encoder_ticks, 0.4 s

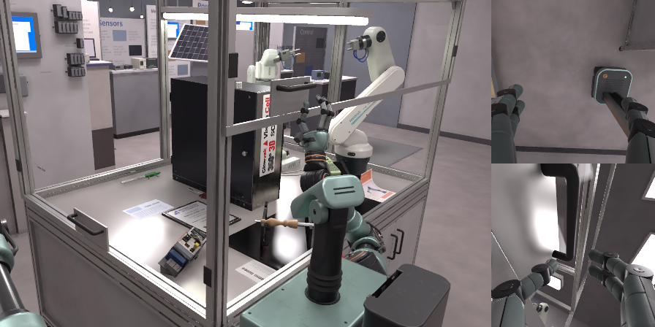R joints 47 64 138 -31 -63 79, 370 -417 682, 36 -36 86, -90 10 42, 39, tips 0 -29 146, 12 28 147, -12 28 147. L joints 23 124 97 -54 109 -84, 323 497 381, 0 0 -100, 0 -100 0, 126, tips 0 75 145, 12 -74 147, -12 -74 147. Torso joints 571. Camera -284 634 896, 62 -72 -32, -75 -66 4
2582,2773,3617,1699,1332,2949,39,0,-29,146,12,28,147,-12,28,147,2308,3458,3150,1435,3288,1093,126,0,75,145,12,-74,147,-12,-74,147,571

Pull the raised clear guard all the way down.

2572,2813,3615,1710,1341,2985,39,0,-28,146,12,27,147,-12,27,147,2307,3458,3150,1435,3287,1092,126,0,75,145,12,-74,147,-12,-74,147,571
